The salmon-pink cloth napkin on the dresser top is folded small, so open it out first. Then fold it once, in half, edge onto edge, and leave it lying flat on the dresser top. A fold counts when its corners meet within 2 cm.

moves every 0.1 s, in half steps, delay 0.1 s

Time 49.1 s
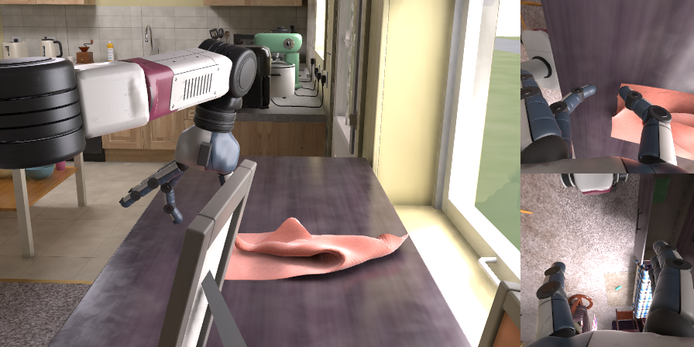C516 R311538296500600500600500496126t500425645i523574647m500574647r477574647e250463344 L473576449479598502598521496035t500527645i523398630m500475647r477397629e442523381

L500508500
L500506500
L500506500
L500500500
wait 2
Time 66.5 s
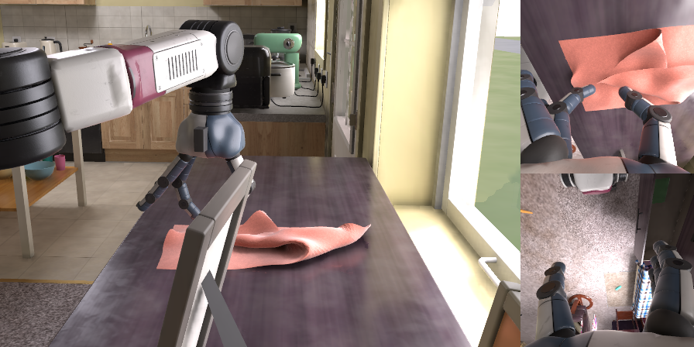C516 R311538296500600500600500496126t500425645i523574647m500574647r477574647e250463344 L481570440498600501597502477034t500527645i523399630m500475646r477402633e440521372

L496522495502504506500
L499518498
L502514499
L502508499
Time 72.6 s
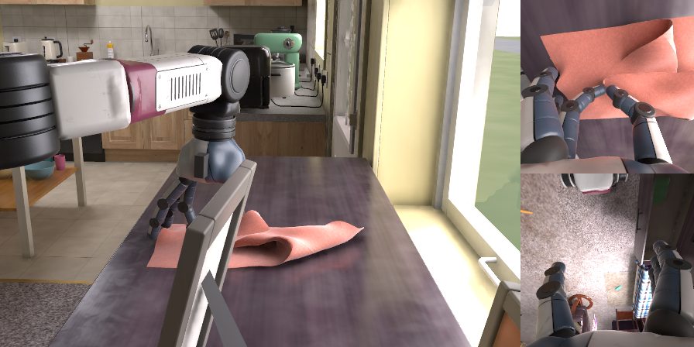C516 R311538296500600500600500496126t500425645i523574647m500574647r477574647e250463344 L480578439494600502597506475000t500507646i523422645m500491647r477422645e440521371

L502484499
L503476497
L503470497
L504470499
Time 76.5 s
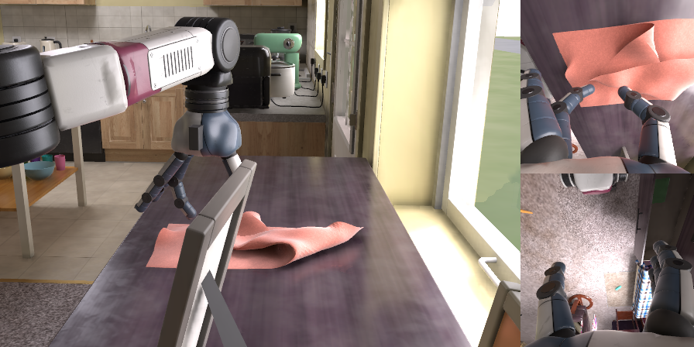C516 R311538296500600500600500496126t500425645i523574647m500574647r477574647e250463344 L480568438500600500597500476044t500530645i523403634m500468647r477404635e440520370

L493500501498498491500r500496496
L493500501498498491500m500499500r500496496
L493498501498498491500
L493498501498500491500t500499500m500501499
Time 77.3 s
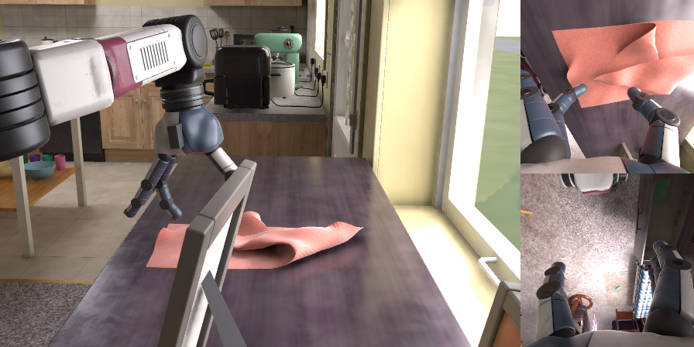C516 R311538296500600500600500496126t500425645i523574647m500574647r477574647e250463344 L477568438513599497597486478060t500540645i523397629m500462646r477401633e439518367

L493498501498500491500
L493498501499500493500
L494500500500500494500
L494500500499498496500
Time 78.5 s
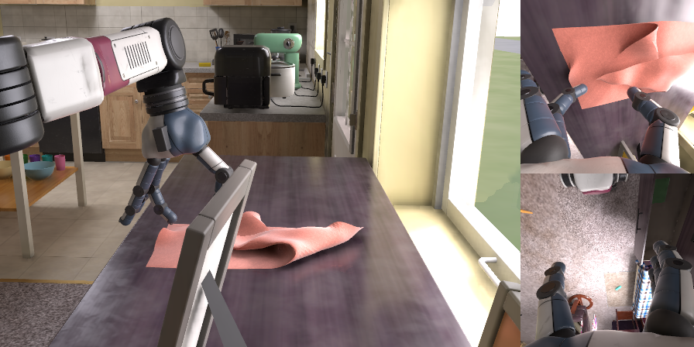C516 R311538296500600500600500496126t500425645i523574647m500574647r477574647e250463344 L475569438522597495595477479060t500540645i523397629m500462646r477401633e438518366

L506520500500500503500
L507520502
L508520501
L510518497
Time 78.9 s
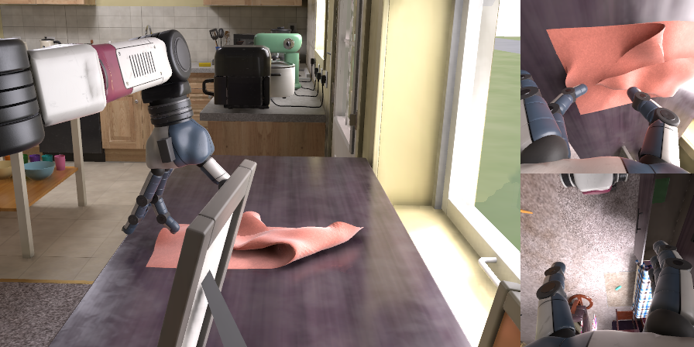C516 R311538296500600500600500496126t500425645i523574647m500574647r477574647e250463344 L476573439520598495596479479060t500540645i523397629m500462646r477401633e438518366

L515512496
L519506495
L519502497
L516500497
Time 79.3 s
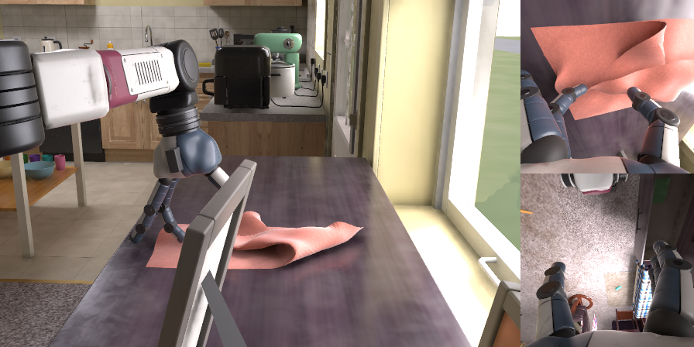C516 R311538296500600500600500496126t500425645i523574647m500574647r477574647e250463344 L479576438520598495596479479060t500540645i523397629m500462646r477401633e438518366

L513500497
L509500498
L504500499
hold
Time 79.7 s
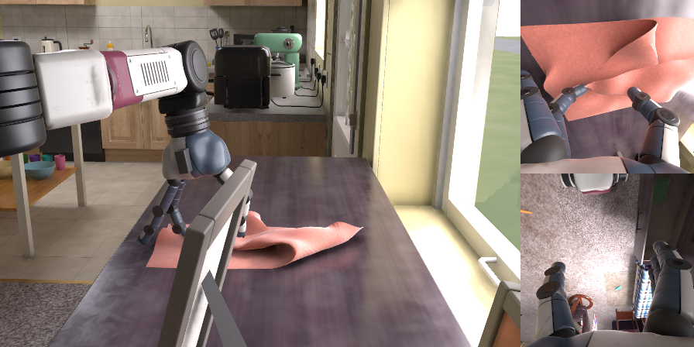C516 R311538296500600500600500496126t500425645i523574647m500574647r477574647e250463344 L481576437520598495596479479060t500540645i523397629m500462646r477401633e438518367

hold
L500500500501500504500t500495500m500505500
L497500500502500509500
L496502501505500512500t500495500
L494502502504500515500t500495500m500505500
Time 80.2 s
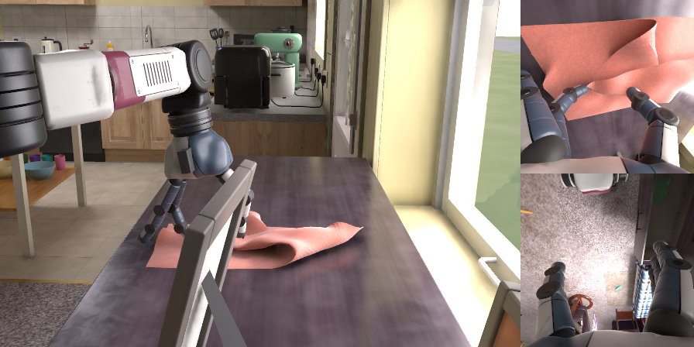C516 R311538296500600500600500496126t500425645i523574647m500574647r477574647e250463344 L481576437518598496596482479055t500537645i523397629m500465646r477401633e439518367

L497502503503500516500t500499500m500502500
L498502501503500516500t500494499i500501501m500509499r500497498
L500504500503500516500t500498500i500501500m500503500r500496496
L502502499504500515500t500492499i500502502m500511498r500498499
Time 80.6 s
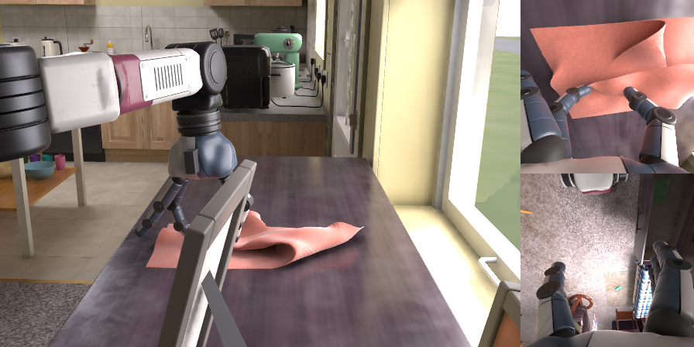C516 R311538296500600500600500496126t500425645i523574647m500574647r477574647e250463344 L480576438507600499597493479047t500534645i523397629m500470646r477401633e439519368

L502502499503500513500t500499500i500499499m500501500r500498498
L502504499502500512500t500495499i500499499m500506499r500502502
L500504500502500509500i500502502m500504500r500504504
L500502500502500506500t500497500i500504503m500503500r500504503
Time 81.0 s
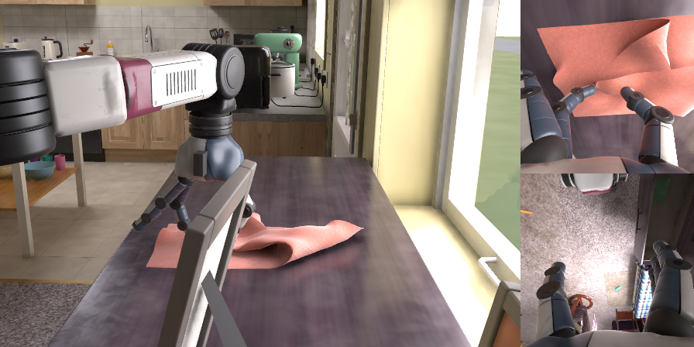C516 R311538296500600500600500496126t500425645i523574647m500574647r477574647e250463344 L480577437497600501598503479036t500529644i523400631m500476645r477400631e440520370

hold
Li500501500m500499501
Li500501501r500502501
Lr500501500
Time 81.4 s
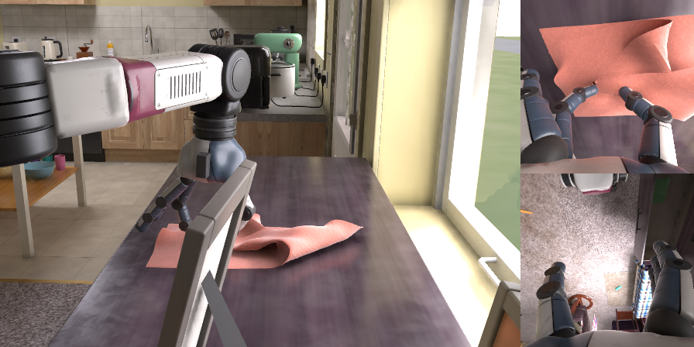C516 R311538296500600500600500496126t500425645i523574647m500574647r477574647e250463344 L480577437494600502598506479031t500527644i523404634m500478646r477404635e440520370

Li500499500r500499499
Li500498498r500497498
L500502500i500496497r500496498
L500504500
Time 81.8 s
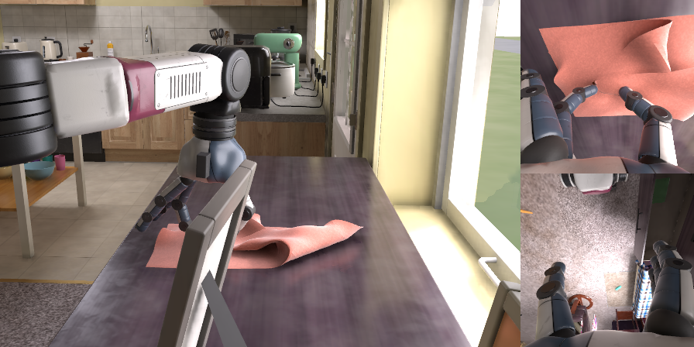C516 R311538296500600500600500496126t500425645i523574647m500574647r477574647e250463344 L480577437494600502598506479031t500527644i523404635m500478646r477403634e440520370

L500504500i500495496m500499500r500498499
L500504500
L500504500r500498498
L500506500
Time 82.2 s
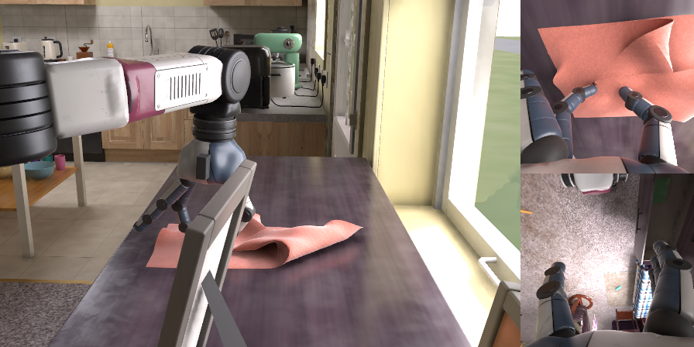C516 R311538296500600500600500496126t500425645i523574647m500574647r477574647e250463344 L480578437494600502598506479032t500527644i523400632m500477646r477401632e440520370

L500500500i500499499
hold
hold
hold
hold
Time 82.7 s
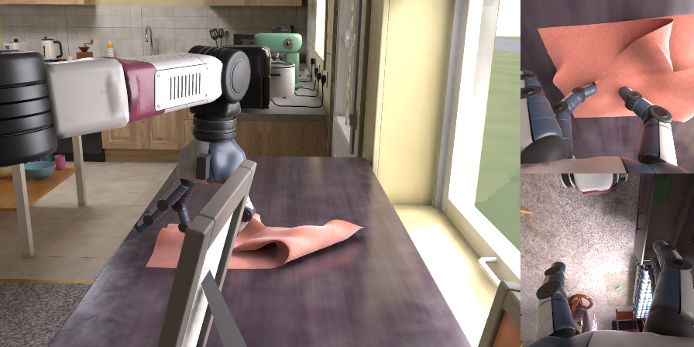C516 R311538296500600500600500496126t500425645i523574647m500574647r477574647e250463344 L480578437494600502598506479032t500526644i523400632m500477646r477402633e440520370

hold
L501502502498504501500t500497500m500505499
L501502502498508501500t500492498i500501500m500513496r500500499
L501502502500512500500t500487496i500504503m500520493r500503502
L500502503500514500500t500486496i500506505m500519493r500505504
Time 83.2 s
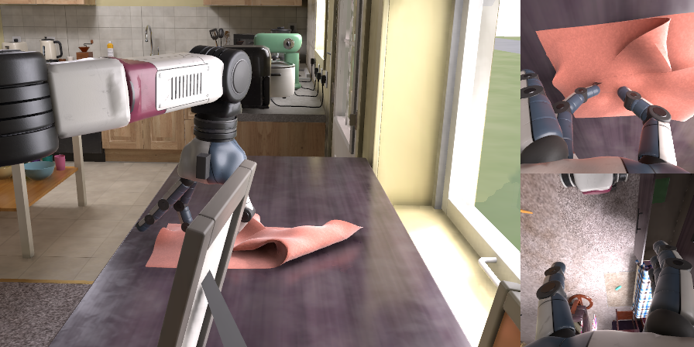C516 R311538296500600500600500496126t500425645i523574647m500574647r477574647e250463344 L481578438494600502597506475021t500523644i523403634m500485644r477403634e440520370

L500500503500512500500t500488497i500505503m500513495r500504503
Lt500491498i500503502m500508498r500502502
L500500500t500493499m500506499r500502501
L502502499t500493499i500506503m500507499
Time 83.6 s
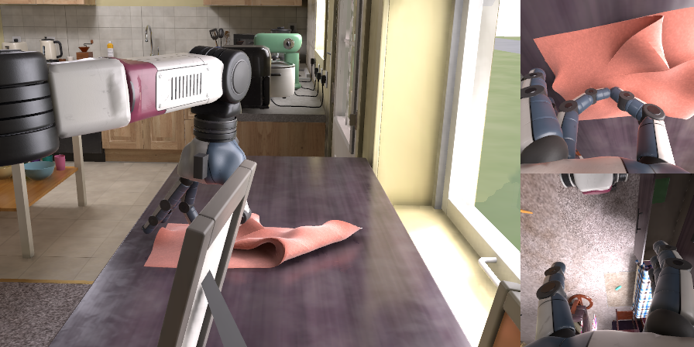C516 R311538296500600500600500496126t500425645i523574647m500574647r477574647e250463344 L480578438494600502595506469000t500512641i523409639m500498640r477410639e440520371

L500504500t500492498i500505503m500508497r500502501
Lt500491497i500505503m500509496r500504503
L500502500t500491497i500506503m500510496r500505503
L500502500t500491497i500504502r500503502
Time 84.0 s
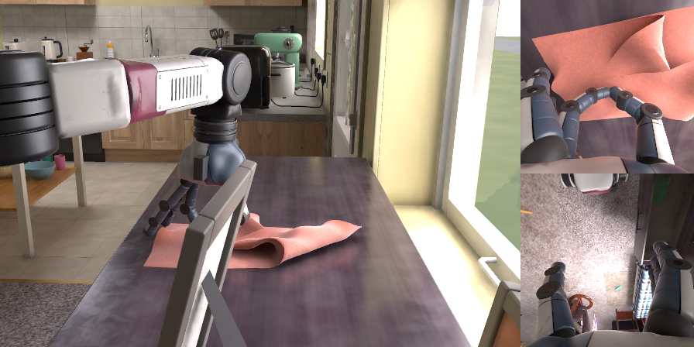C516 R311538296500600500600500496126t500425645i523574647m500574647r477574647e250463344 L480579438494600502595506469000t500511642i523415642m500498641r477412641e440520370

L500504500i500503502r500500499
Lt500490496i500503501m500511495r500500499
Lm500512494r500501500
L500502500i500501500r500505502
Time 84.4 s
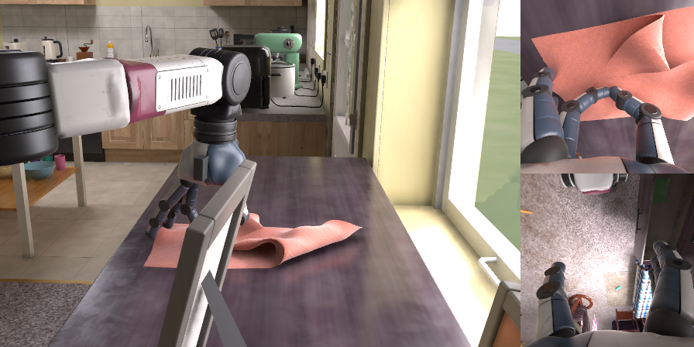C516 R311538296500600500600500496126t500425645i523574647m500574647r477574647e250463344 L481579438494600502595506469000t500510643i523421645m500498642r477415642e440520370

Li500502501r500506503
Lt500490496r500506503
hold
hold
hold
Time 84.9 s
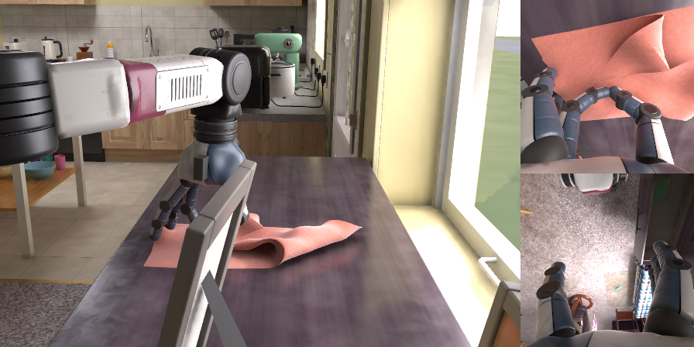C516 R311538296500600500600500496126t500425645i523574647m500574647r477574647e250463344 L481579438494600502595506469000t500510643i523422645m500498642r477422645e440520370

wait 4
L500498500t500493497i500498499m500509496r500498499
L500496500t500506501i500488493m500493502r500488494
L500492500t500521502i500483491m500475504r500483490
L500486500t500525502i500479486m500469504r500484490
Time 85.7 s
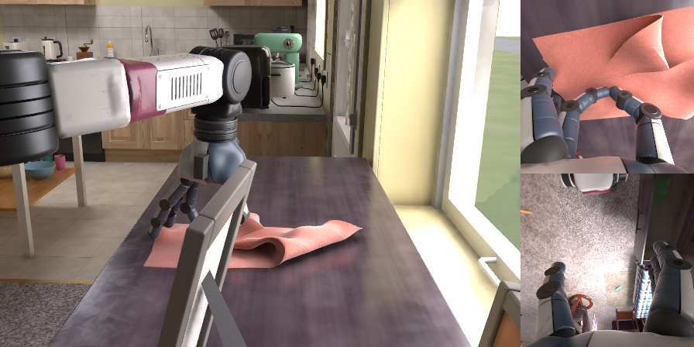C516 R311538296500600500600500496126t500425645i523574647m500574647r477574647e250463344 L481578438494600502595506469000t500512643i523417642m500495643r477416642e440520370

L500484500r500488491
L500484500500498500500i500491492r500490492
L501486502500496500500
L504488502499492498500
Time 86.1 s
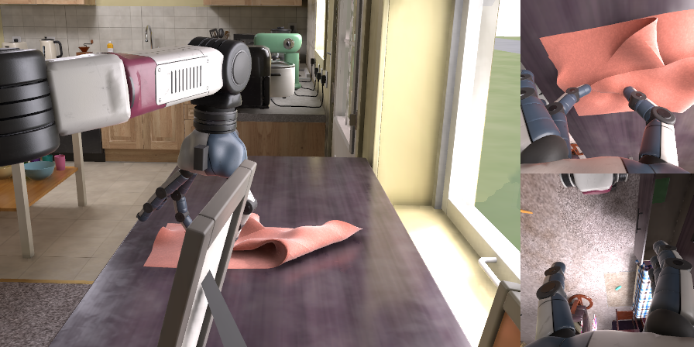C516 R311538296500600500600500496126t500425645i523574647m500574647r477574647e250463344 L481575438494600502595506470050t500534645i523399630m500467647r477400631e440520371

L506490500500490497500
L506492500500488497500m500499500
L506492500500488497500
L507494502499488498500
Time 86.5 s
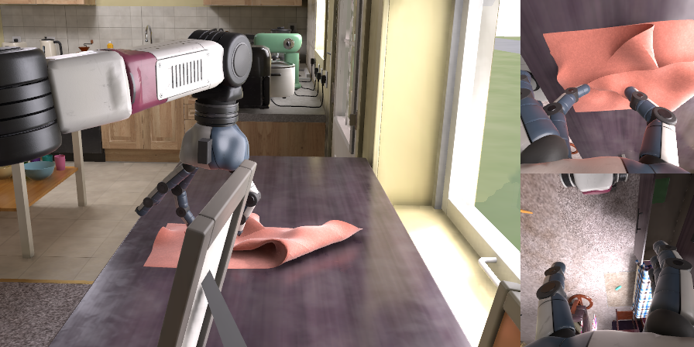C516 R311538296500600500600500496126t500425645i523574647m500574647r477574647e250463344 L482573438496600502597505477052t500536645i523398629m500466647r477398629e440520371

L507496502497488497500
L505496503499488496500
L504496502500488497500
L506496500500490497500
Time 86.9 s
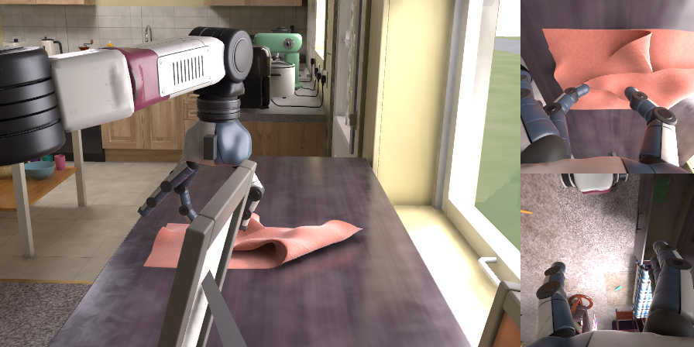C516 R311538296500600500600500496126t500425645i523574647m500574647r477574647e250463344 L483571439498600501599502486052t500536645i523398629m500466646r477398629e440520372

L506496500499490498500
L504496502499492498500
L501498502499494498500
L501498502499496498500
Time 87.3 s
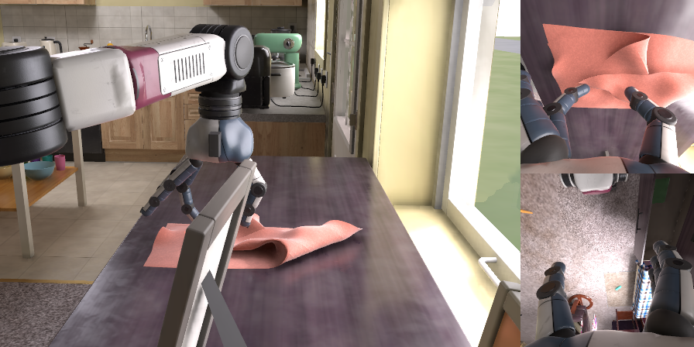C516 R311538296500600500600500496126t500425645i523574647m500574647r477574647e250463344 L484571439499600500600501492052t500536645i523398629m500466646r477398629e441520373

hold
L502500499
hold
hold
L499506498501496502500
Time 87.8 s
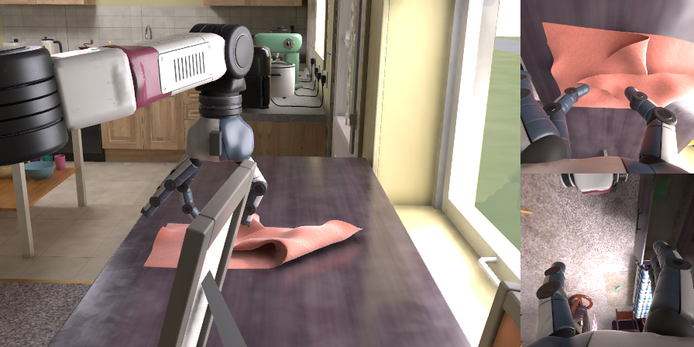C516 R311538296500600500600500496126t500425645i523574647m500574647r477574647e250463344 L484571439499600500600501493052t500536645i523398629m500466646r477398629e441520373

L499512498501494502500
L499518498503492503500
L497520497501492504500
L499518496
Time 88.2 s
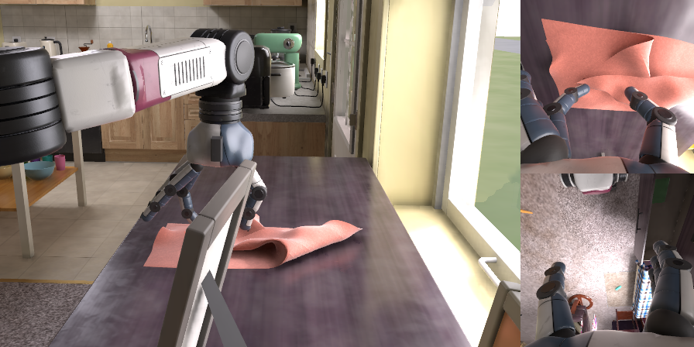C516 R311538296500600500600500496126t500425645i523574647m500574647r477574647e250463344 L484573438498600501600502497052t500536645i523398629m500466646r477398629e440520373

L500514500500498500500
L500510500
L500508500
hold
